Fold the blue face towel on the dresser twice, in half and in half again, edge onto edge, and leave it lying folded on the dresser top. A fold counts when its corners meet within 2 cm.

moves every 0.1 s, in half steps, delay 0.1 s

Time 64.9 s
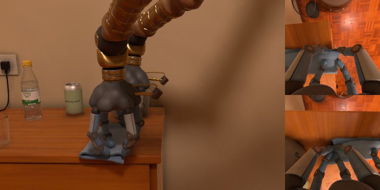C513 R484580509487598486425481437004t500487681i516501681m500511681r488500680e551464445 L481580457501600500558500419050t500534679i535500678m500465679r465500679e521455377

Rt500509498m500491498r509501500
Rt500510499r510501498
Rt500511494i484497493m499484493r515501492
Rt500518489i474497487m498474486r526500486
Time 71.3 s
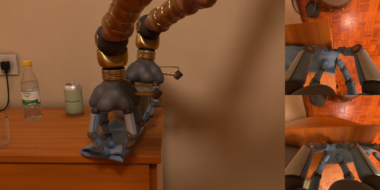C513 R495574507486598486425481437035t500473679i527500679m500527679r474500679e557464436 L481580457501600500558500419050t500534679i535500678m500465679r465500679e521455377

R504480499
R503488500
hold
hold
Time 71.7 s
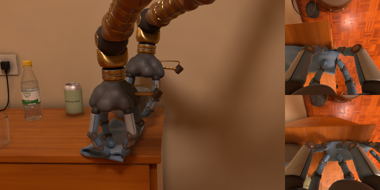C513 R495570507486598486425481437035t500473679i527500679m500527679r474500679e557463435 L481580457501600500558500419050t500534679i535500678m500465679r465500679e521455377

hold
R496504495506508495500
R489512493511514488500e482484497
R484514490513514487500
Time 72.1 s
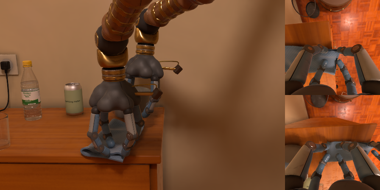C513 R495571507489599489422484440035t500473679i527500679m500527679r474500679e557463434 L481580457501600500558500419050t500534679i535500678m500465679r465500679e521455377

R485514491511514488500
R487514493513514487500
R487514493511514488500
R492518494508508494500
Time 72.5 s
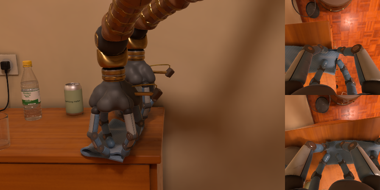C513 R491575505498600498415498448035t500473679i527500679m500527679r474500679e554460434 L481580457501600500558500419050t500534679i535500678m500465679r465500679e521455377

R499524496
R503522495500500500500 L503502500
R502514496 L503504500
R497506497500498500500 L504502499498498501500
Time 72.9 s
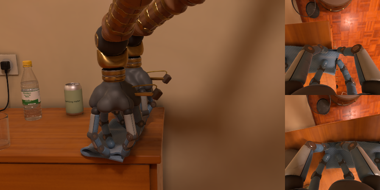C513 R491580504500600500413500450035t500473679i527500679m500527679r474500679e553461436 L481580457501600500558500419050t500534679i535500678m500465678r465500679e521455378

R494502499500494500500 L502500496500494503500
R492500499500492500500 L503500495501492502500
R490500498500492500500 L503498495500492500500e497498503
R487498497500490500500r499500500 L505498496500490500500m500500501e497496505
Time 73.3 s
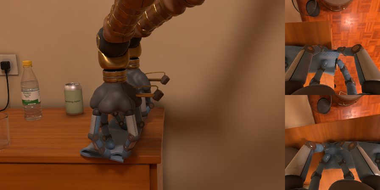C513 R489581504501600500416501446034t500473679i527500679m500527678r474500679e553461438 L481581456500600500563500422050t500534679i535500678m500465678r465500679e521455376

R486498499500490503500 L503498497500490500500
R486500499500490503500m500500501 L505500496500490500500m500501501
R489500499500490500500 L505498496500490500500
R490498498500492500500e486496511 L505498496500492500500m499501500
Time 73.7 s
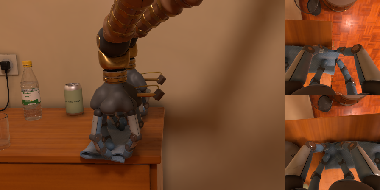C513 R485581504501600500421501439034t500473679i527500679m500526679r473500679e552462439 L482581456500600500568500427050t500534679i535500678m500465680r465500679e521456376

R493498498500494500500 L503498497500494500500
R496492498m500501500 L503490497
R500484500 L503484497m499500499
R502486499 L502486499m500500499
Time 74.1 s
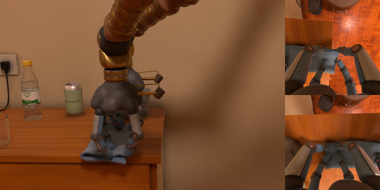C513 R484579504501600500422501437034t500473679i527500679m500527679r473500679e551461439 L482579455500600500570500429049t500534679i535500678m500466679r465500679e521455374

hold
hold
hold
hold
hold
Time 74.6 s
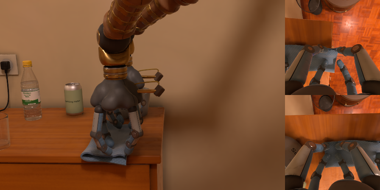C513 R484579504501600500422501437034t500473679i527500679m500527679r473500679e551461439 L482578455500600500570500429049t500534679i535500678m500466678r465500679e521455374

R504486499t500499500i501500500m500501500r499500500 L502494499t500502500i502500500m500498500r499500500
R507474499500500503500t500493500i507500500m500507500r493500500 L502488496t500505500i505500500m500495500r496500500
R509464498t500492500i508500500m500508500r492500500 L501484494507500499500
R510460500t500494500 L501484494514500499500
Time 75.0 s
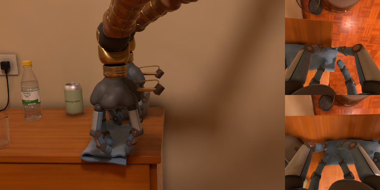C513 R485574504499600500422499437044t500467679i532500679m500531679r468500679e552460436 L482577455500600502570501429057t500538679i538500678m500462678r462500679e521455371

R512456498501500502500e499486477 L499482493518502500500r498500500
R517454499500500503500e503486475 L501480492521502501500
R520450496500498503500e507486474 L500478490524500498500
R526448500e510486474 L498476491529500497500
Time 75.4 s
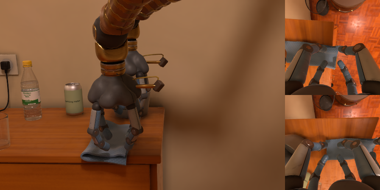C513 R488564503497600500423498437050t500465679i535500679m500535679r465500679e554457429 L481572454501598518570512429059t500539679i539500678m500461679r460500679e523457357

R530446502501500502500e511488473 L498474491532502498500
R534446501500500503500e513488471 L500476490533502499500
R541446500500500503500e516488472 L497474490533502499500
R545446502500500503500e517490473 L494474489536502499500
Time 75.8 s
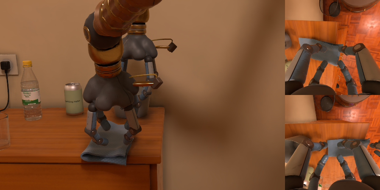C513 R495552503495600501423496436050t500465679i535500679m500535679r465500679e559454421 L480567453502591540569528433059t500539679i539500678m500461679r460500679e529461343

R549450504e518492475 L497474490537502498500
R551452505500500503500e518492478 L496476488539500497500
R555454507e519492479 L493476488540500498500
R557458510498498501500e519494482 L493478488538502500500
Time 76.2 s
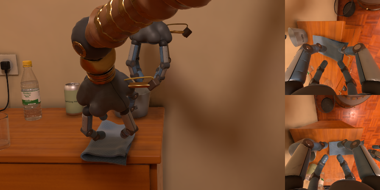C513 R504542504492600501423494436050t500465679i535500679m500535679r465500679e563453416 L479561451504578562569542442059t500539679i539500678m500461679r460500679e537465335

R559462512500498503500e517498486 L493478488538502500500
R559464512e517498486 L490480488538502500500
R558468514500500500500 L491484486537502498500
R555472514500500503500 L491486486537502498500
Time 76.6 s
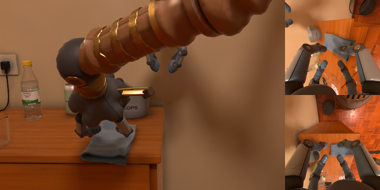C513 R518533506490599501424493436050t500465679i535500679m500535679r465500679e569452411 L476556448506555583569558457059t500539679i539500678m500461679r460500679e549474335

R557476516 L493488488534502498500
R554476515498500501500 L493488488533502499500
R551478515498500501500 L493488488531502500500
R547482513 L493490488530500499500
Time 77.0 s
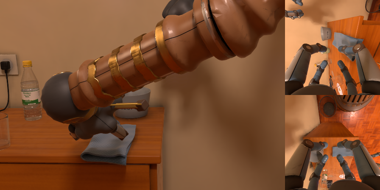C513 R530527509487599501424491436050t500465679i535500679m500535679r465500679e573453410 L473552445508532594569567472059t500539679i539500678m500461679r460500679e550476343

R541484513501500502500e504500499 L493492488526500500500
R539484512e502500499 L494494489523502499500
R534486511498500501500e501502502 L494492492519502498500
R528490508498500501500e501504504 L496492495514500499500
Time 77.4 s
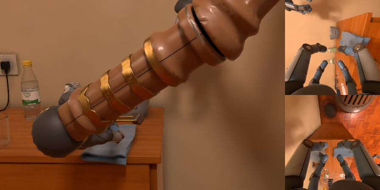C513 R537524510486599502424491436050t500465679i535500679m500535679r465500679e574453409 L471551443508516598570570483059t500539679i539500678m500461679r460500679e545475349

R516496507 L499494498508500501500
L504496502
hold
R503498500
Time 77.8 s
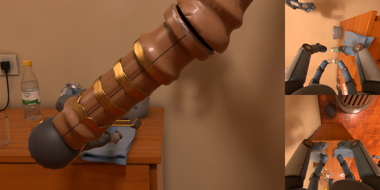C513 R540523511486599501424490436050t500465679i535500679m500535679r465500679e575453409 L471550442509510599570570487059t500539679i539500678m500461679r460500679e540472356

hold
hold
hold
L505496503
hold
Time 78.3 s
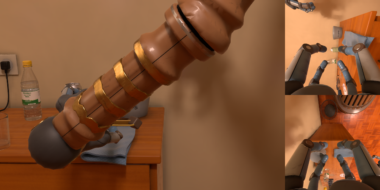C513 R540523511486599501424490436050t500465679i535500679m500535679r465500679e575453409 L471550442509510599570570486059t500539679i539500678m500461679r460500679e540472355

hold
hold
R501504502 L503502500e492498506
R501512502e498512501 L504510502e492508506
R504524502e498526501 L504522502e494522505
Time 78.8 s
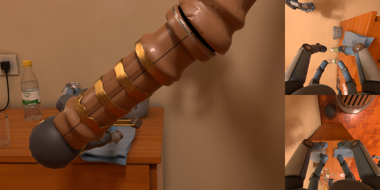C513 R540524511486599501424490436050t500465679i535500679m500535679r465500679e575454410 L471550442509511599570570486059t500539679i539500678m500461679r460500679e540472355

R504538502e498536501 L503534500e492532509
R501548502e500542500 L503546500e484532521
R501550502e501544502 L504548502e480530526
R501544502e500542500 L504540502e487534516
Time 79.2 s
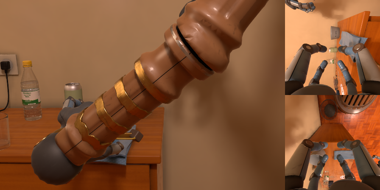C513 R540533511486599501424490436050t500465679i535500679m500535679r465500679e575463410 L471560442509511599570570486059t500539679i539500678m500461679r460500679e538481358

R503538503e498540501 L501536502e494536508
R504538502e498540501 L503536500e495538504
R503538500e498540501 L503536500e495538504
R501542502e498542501 L503538500e492536512
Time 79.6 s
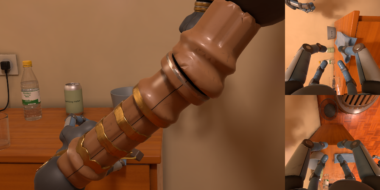C513 R540542511486599501424490436050t500465679i535500679m500535679r465500679e575472410 L471569442509510599570570486059t500539679i539500678m500461679r460500679e538489358

R501542502e498542501 L504538502e492536509
R501538502e498540501 L504536502e497540500
R503538500e498540501 L503536500e497540503
R503538500e498540501 L504536502e498540504
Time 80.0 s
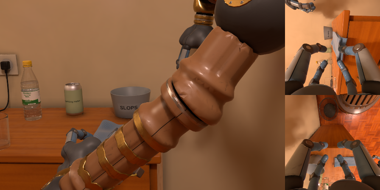C513 R540551511486599501424490436050t500465679i535500679m500535679r465500679e575481410 L471578442509511599570570486059t500539679i539500678m500461679r460500679e538498358

R501538502e498540501 L504534502e498540501
R501532502e496540501 L503528500e506542488
R503520503e496530501 L503516500e509536482
Le504516492
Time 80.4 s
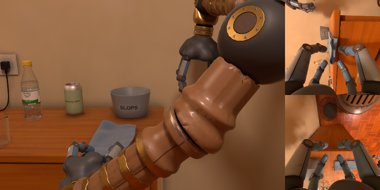C513 R540559511486599501424490436050t500465679i535500679m500535679r465500679e575488409 L471585443509511599570570486059t500539679i539500678m500461679r460500679e539506357

R503500500
hold
hold
hold
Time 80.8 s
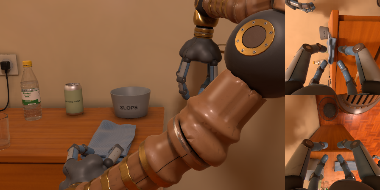C513 R540559511486599501424490436050t500465679i535500679m500535679r465500679e575489409 L471586442509511599570570486059t500539679i539500678m500461679r460500679e540508355

L502498509
L502498519
L501498527500502500500
L500498531
